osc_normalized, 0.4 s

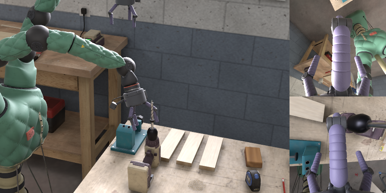R 720 -81 161, 40 -23 -89, 63 -63 45, 102. L 536 200 474, 0 0 -100, 0 -100 0, 102. Camera 1226 -1658 1120, -27 85 -45, 95 32 2

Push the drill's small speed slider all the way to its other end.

[0.029, -0.012, -0.117, 0.005, -0.011, 0.014, -0.39, 0.000, 0.000, 0.000, 0.000, 0.000, 0.000, -1.00]
